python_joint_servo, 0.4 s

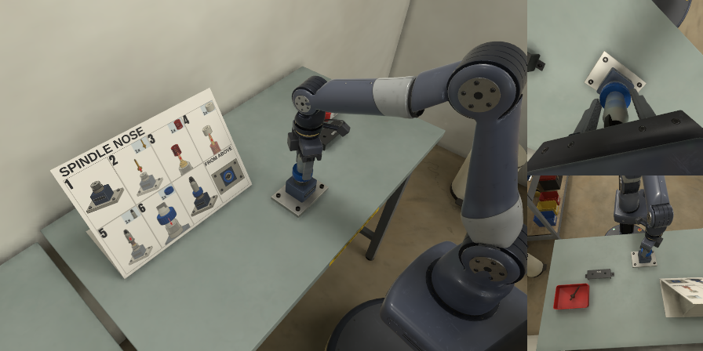R joints -12 30 82 0 68 132, 509 100 113, 0 0 -100, -87 49 0, 55. Torso joints 455. Base. Camera 66 616 800, 52 -44 -73, -65 -76 0
arm.servo_j([-0.218, 0.529, 1.423, -0.001, 1.188, 2.306])
arm.gripper.move(0.055)
torso.move(0.455)
base.move(0.000, 0.000, 0.000)

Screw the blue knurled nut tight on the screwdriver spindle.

arm.servo_j([-0.219, 0.530, 1.426, -0.002, 1.185, 2.915])
arm.gripper.move(0.041)
